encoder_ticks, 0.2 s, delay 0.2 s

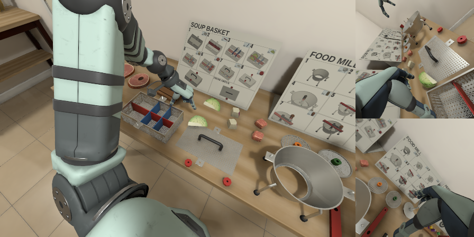R joints 170 36 22 107 44 -22 -30, 501 -287 257, 0 0 -100, 100 0 0, 81, tips 13 -10 103, 18 89 104, 3 89 105, -11 90 102. L joints 149 11 -32 111 -51 -27 -70, 448 277 102, 3 4 -100, -44 90 2, 59, tips 12 10 103, 13 -86 105, 5 -37 62, -8 -34 55. Torso joints 680. Base. Head 38 52. Camera 113 46 546, 48 37 -79, 61 -79 0
3984,2453,2304,3265,2553,1795,1704,81,13,-10,103,18,89,104,3,89,105,-11,90,102,3740,2178,1679,3312,1467,1738,1254,59,12,10,103,13,-86,105,5,-37,62,-8,-34,55,680,0,0,2048,2477,2642

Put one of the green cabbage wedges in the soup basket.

3984,2452,2304,3265,2553,1795,1704,81,13,-10,103,18,89,104,3,89,105,-11,90,102,3681,2106,1789,3342,1532,1898,1368,60,12,11,103,12,-89,104,5,-37,62,-8,-34,55,680,0,0,2048,2477,2642
